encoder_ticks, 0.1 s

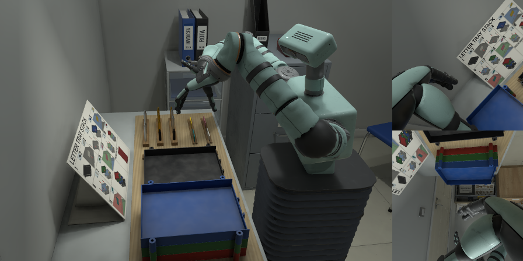R joints 102 90 -77 122 -14 13 -25, 513 -103 404, 70 61 37, -24 69 -68, 81, tips 13 -10 103, 18 89 104, 3 90 105. L joints 124 80 -67 96 133 -115 84, 499 251 447, 0 0 -100, -100 0 0, 81, tips 13 10 103, 18 -89 104, 3 -90 105. Torso joints 209. Base. Camera 564 1072 888, -7 -85 -53, -100 6 3
3212,3068,1170,3441,1890,2201,1765,81,13,-10,103,18,89,104,3,90,105,3455,2959,1282,3140,3559,736,3000,81,13,10,103,18,-89,104,3,-90,105,209,0,0,2048

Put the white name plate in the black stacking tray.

3158,3096,1166,3483,2145,2009,2021,81,13,-10,103,18,89,104,3,89,105,3456,2959,1282,3140,3559,735,3001,81,13,10,103,18,-89,104,3,-90,105,208,0,0,2048
